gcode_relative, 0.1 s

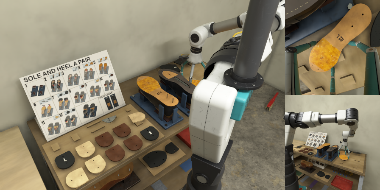R 299 -590 22, -1 -1 -100, 23 -97 1, 128, tips 0 -70 200, 60 35 200, -61 37 200. Base. Camera -67 510 823, 42 -66 -62, -84 -54 0

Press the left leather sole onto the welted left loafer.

G91 G1 X0.0 Y0.0 Z0.0 A0.0 B0.0 C0.0 S95.8
M100 (thumb) 0.0 4.9 0.1
M100 (index) -6.3 -3.6 0.1
M100 (middle) 6.1 -3.9 0.1
